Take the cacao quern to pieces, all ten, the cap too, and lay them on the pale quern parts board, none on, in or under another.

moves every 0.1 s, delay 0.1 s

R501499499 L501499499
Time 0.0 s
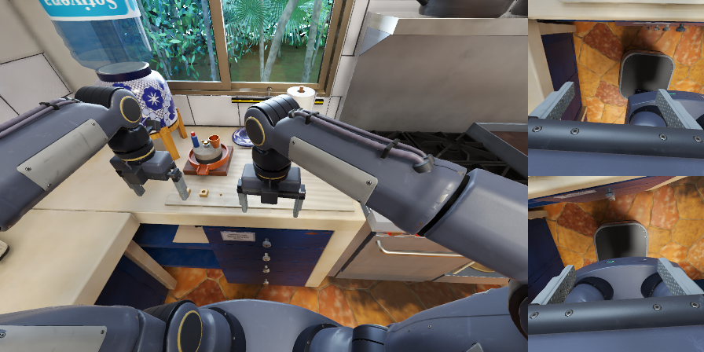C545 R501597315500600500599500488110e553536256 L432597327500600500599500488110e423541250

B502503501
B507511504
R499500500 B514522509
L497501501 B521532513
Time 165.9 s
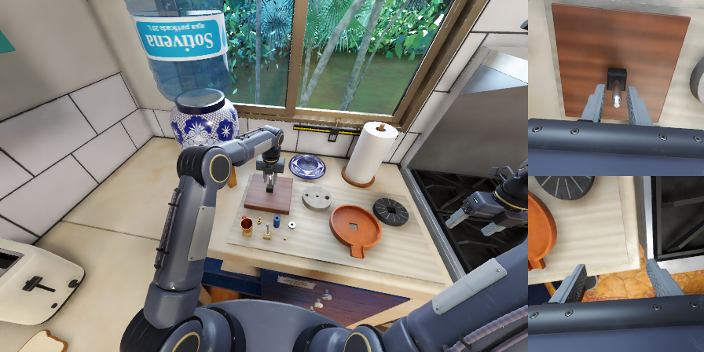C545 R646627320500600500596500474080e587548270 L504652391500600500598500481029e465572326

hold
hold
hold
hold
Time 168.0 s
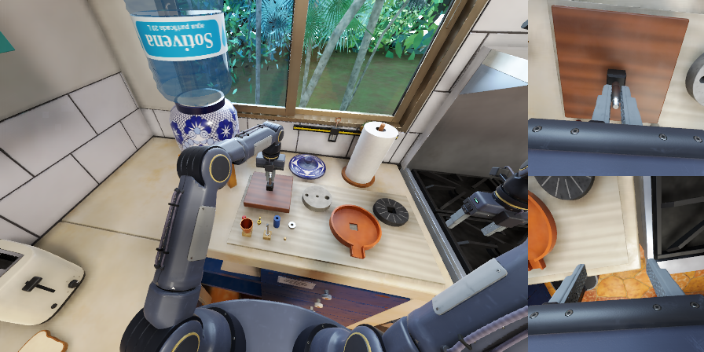C545 R646627319500600500596500474080e587548270 L504649391500600500598500481012e465572326

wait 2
L499496498
L499497499
L499497499
L499497499
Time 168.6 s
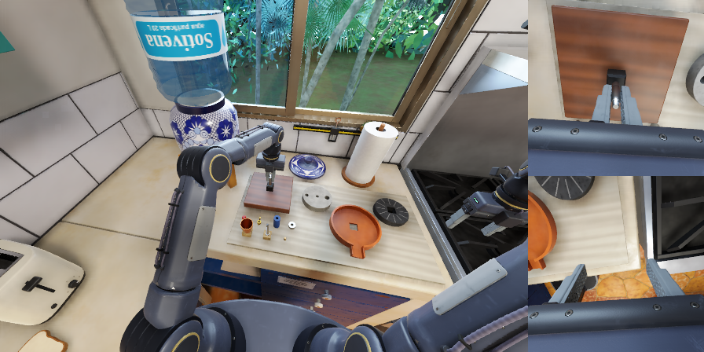C545 R646627319500600500596500474080e587548270 L504650391500600500598500481012e465572326

L499497498
L499497498
L498497498
L498497498
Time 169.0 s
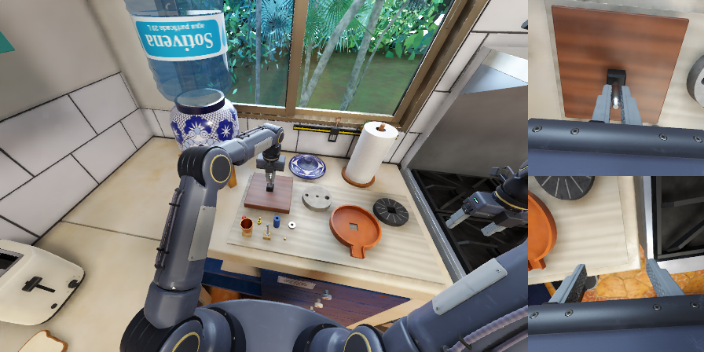C545 R646627319500600500596500474080e587548270 L505651391500600500598500481012e465572326

L498497499
L499497499
L499497498
L499497498
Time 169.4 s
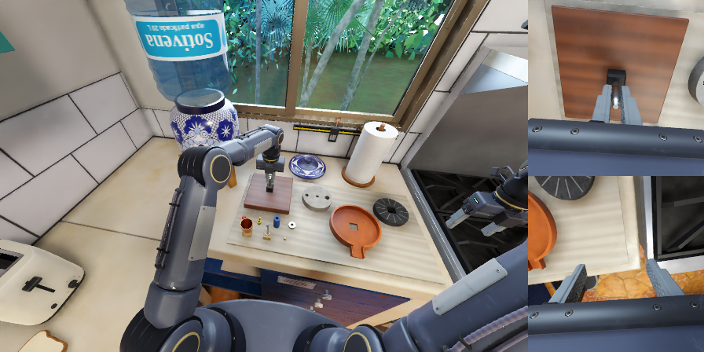C545 R646627319500600500596500474080e587548270 L504652391500600500598500481012e465572326

L499497498
L499498498
L499499498
hold
hold
L499495499
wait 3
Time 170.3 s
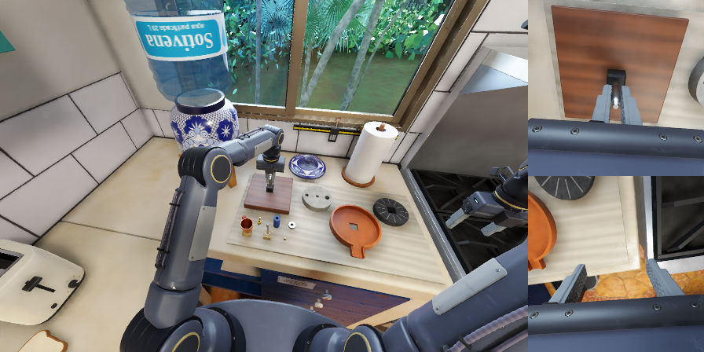C545 R646627319500600500596500474080e587548270 L504652391500600500598500481012e465573326

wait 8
L499499499500500500528
hold
hold
hold
hold
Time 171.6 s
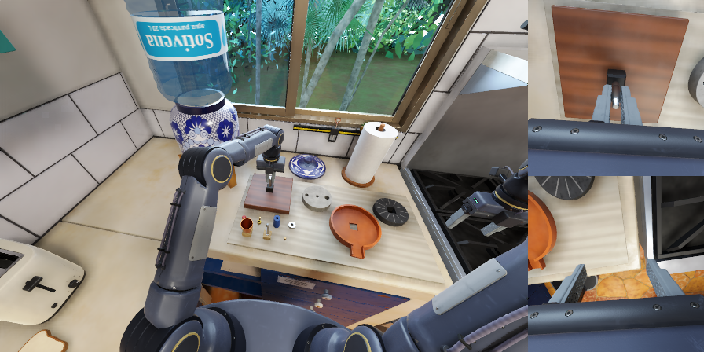C545 R646627319500600500596500474080e588548270 L505652392500600500598500481014e465573326

hold
hold
L498500498
hold
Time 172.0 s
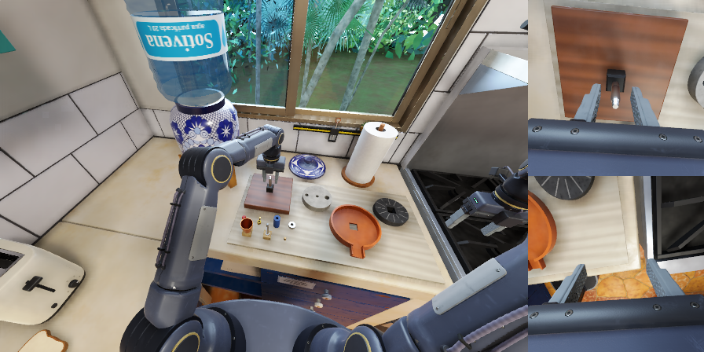C545 R646627320500600500596500474080e588548270 L504652392500600500598500481040e465573326

hold
L498494499
L498487498500500500506
L499477498
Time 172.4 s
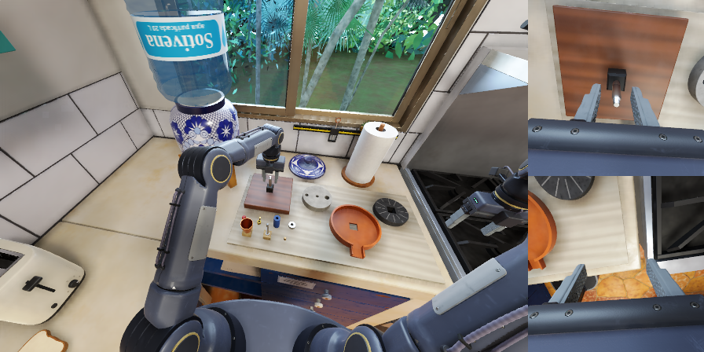C545 R646627320500600500596500474080e587548270 L504650391500600500598500481040e465572326

L499470497500500500511
L497467495
L495467491500500500505
L490474482
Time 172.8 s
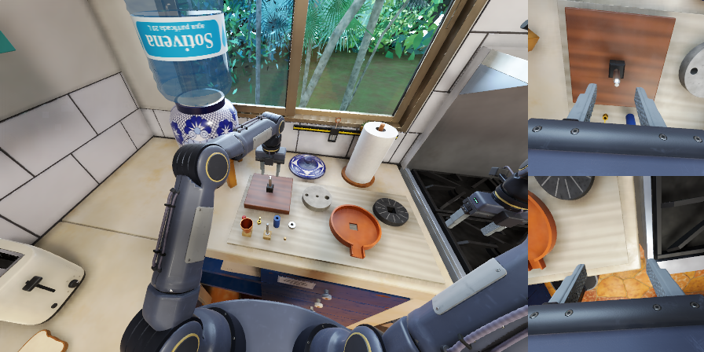C545 R646627320500600500596500474080e587548270 L503637390500600500598500481056e464567322

L486483472500501500505
L484488468500502500500
L484489466500502500504
L482489465500502500500
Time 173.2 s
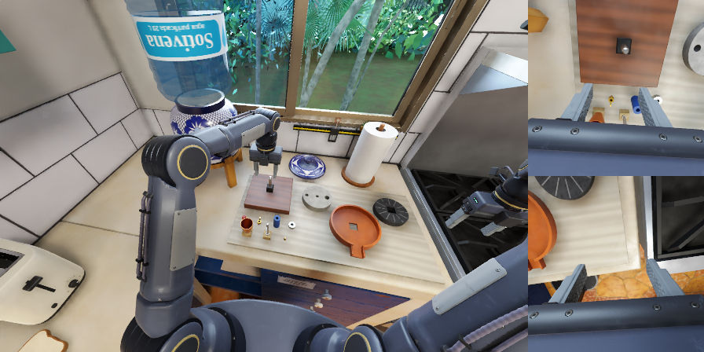C545 R646627320500600500596500474080e588548270 L498631377500600500598500479065e455555312

L480488464500502500505
L481488464
L483489465499501500505
L484490467499502500500
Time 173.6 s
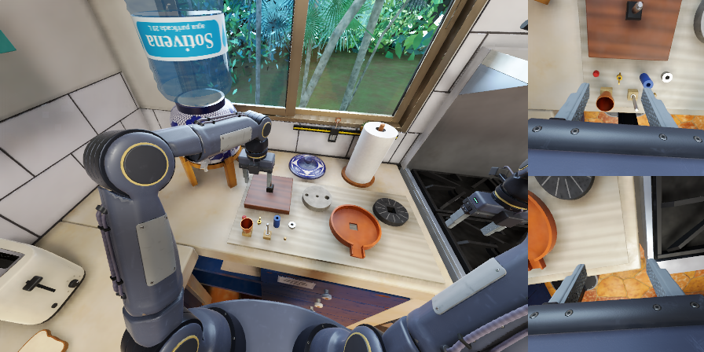C545 R646627320500600500596500474080e588549271 L490626362500600501597500477075e446547300

L484489468499502500504
L485491471
L487492473500501500500
L490494480500501500500
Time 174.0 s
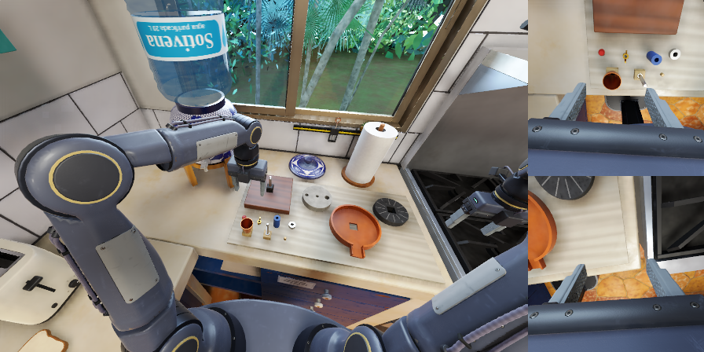C545 R646627320500600500596500474080e588549271 L484622350500600501597500474079e438542289

L492496486
L495498492
hold
hold
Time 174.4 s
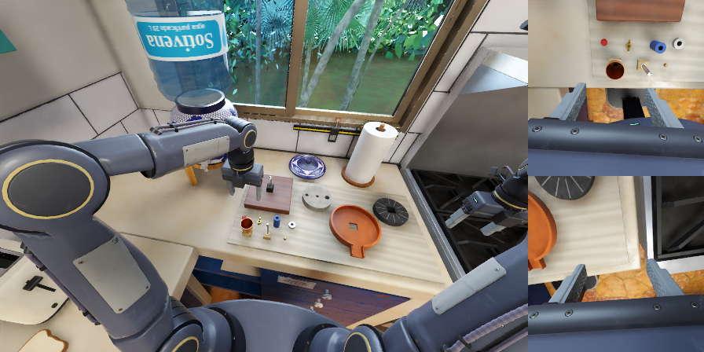C545 R646627320500600500596500474080e588549271 L482621346500600500597500474079e436541286

hold
hold
hold
hold
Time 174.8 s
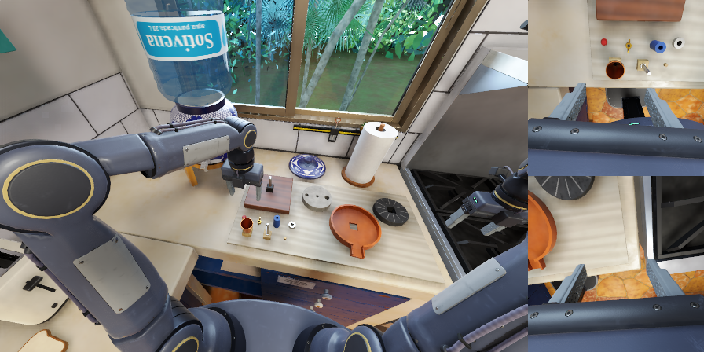C545 R646627320500600500596500474080e588549271 L482621346500600500597500474079e436541286

hold
hold
hold
hold
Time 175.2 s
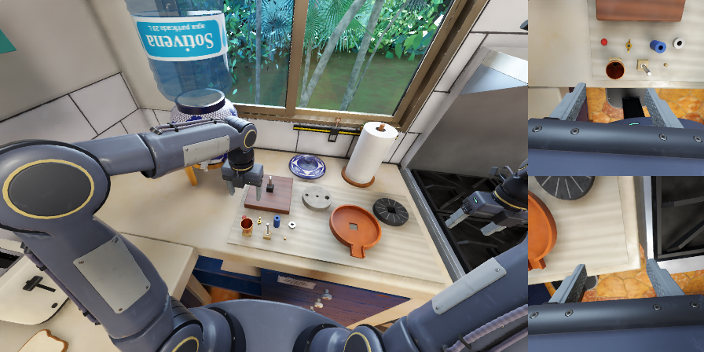C545 R646627320500600500596500474080e588549271 L482621346500600500597500474079e436541286

done
